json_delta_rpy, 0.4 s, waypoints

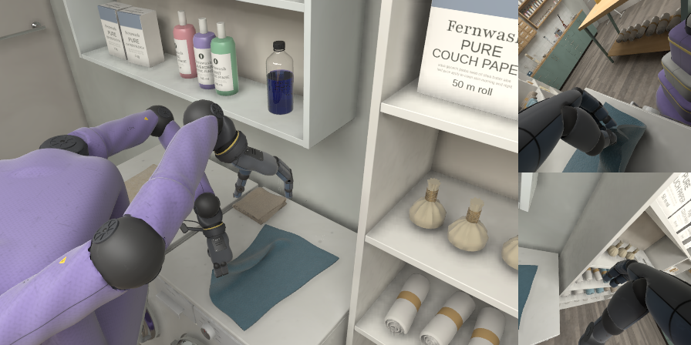R 490 73 531, -1 0 -100, 100 0 -1, 83, tips 17 -11 104, 26 92 107, 7 92 107. L 355 251 117, 1 14 -99, -34 93 13, 0, tips 17 -26 106, 26 -40 106, 7 -40 106. Camera 478 -628 1062, 1 82 -57, 100 -4 -5

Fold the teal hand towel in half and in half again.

{"right": {"position": {"x": 0.2, "y": -0.3, "z": 0.0}, "rotation": {"roll": 0.2, "pitch": -0.2, "yaw": 0.0}}, "left": {"position": {"x": 13.4, "y": -37.9, "z": -36.3}, "rotation": {"roll": 4.8, "pitch": 1.4, "yaw": -9.9}, "thumb": {"thumb_x": 4.5, "thumb_y": -33.2, "thumb_z": -16.3}, "index": {"index_x": 0.0, "index_y": 19.5, "index_z": -13.8}, "middle": {"middle_x": 0.0, "middle_y": 12.0, "middle_z": -7.1}}}
